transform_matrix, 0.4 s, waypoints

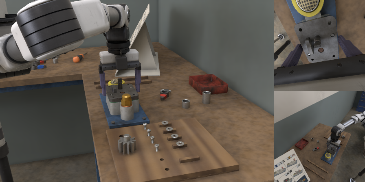R 541 4 67, 0 0 -100, 100 -1 0, 94. Base. Camera 400 -822 383, 21 91 -36, 97 -24 -3
matrix: 0.007 1.000 0.001 0.541 1.000 -0.007 -0.003 0.004 -0.003 0.001 -1.000 0.067; gripper: 0.094
base: 0.000 0.000 0.000

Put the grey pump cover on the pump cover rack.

matrix: 0.007 1.000 0.001 0.541 1.000 -0.007 -0.003 0.004 -0.003 0.001 -1.000 0.071; gripper: 0.078
